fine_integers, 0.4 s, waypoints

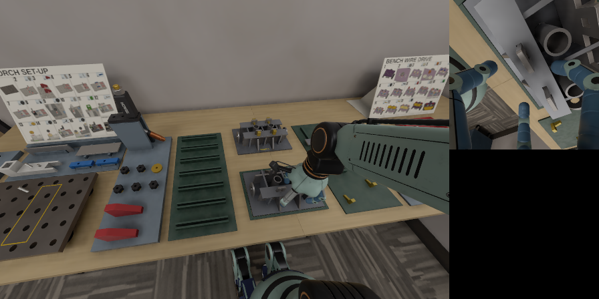R 224 -46 76, 1 -1 -100, 49 -87 1, 79, tips 0 -48 146, 42 24 146, -41 24 146. Base. Camera 60 199 536, 64 -9 -77, -14 -99 0
22441,-4585,7570,30293,7905,56,7943,0,-4752,14636,4195,2404,14645,-4097,2357,14648,0,0,0

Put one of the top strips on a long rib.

22713,-4820,9584,30253,8176,-54,8952,0,-5151,14635,4822,2711,14662,-4497,2557,14648,-8,-16,1
